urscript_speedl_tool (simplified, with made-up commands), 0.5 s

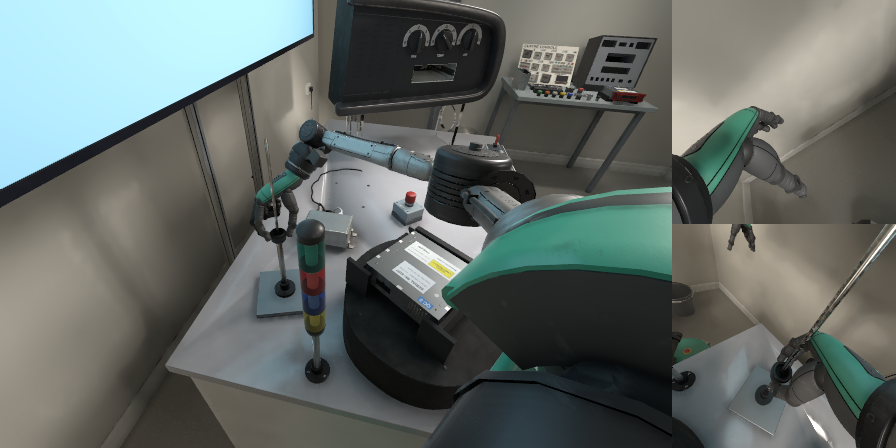R -116 440 498, 7 95 -31, -97 0 -23, 31, tips 15 24 124, 23 70 125, 6 71 124, -9 40 65, -21 39 58. L -497 466 48, 1 100 -1, 97 -1 -23, 96, tips 15 12 123, 21 -106 124, 4 -106 125, -13 -107 122, -28 -104 102. Base. Head -42 38. Camera 1412, 2 64 77, 100 -3 0

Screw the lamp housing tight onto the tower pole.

right: speedl(in_tool([0.000, -0.001, 0.001, -0.11, 0.01, 0.34]), a=5)
right: rq_move(217)
right: set_thumb([0.000, 0.017, -0.004])
right: set_index([-0.001, -0.014, -0.002])
right: set_middle([0.000, -0.015, -0.003])
right: set_ring([-0.001, 0.000, -0.008])
right: set_little([0.001, -0.001, -0.005])
left: speedl(in_tool([0.000, 0.000, 0.000, 0.00, 0.00, 0.00]), a=5)
left: rq_move(0)
left: set_thumb([0.000, 0.000, 0.000])
left: set_index([0.000, 0.000, 0.000])
left: set_middle([0.000, 0.000, 0.000])
left: set_ring([0.000, 0.000, 0.000])
left: set_little([0.000, 0.000, 0.000])
set_base([0.000, 0.000, 0.000])
set_head([0.00, 0.00])
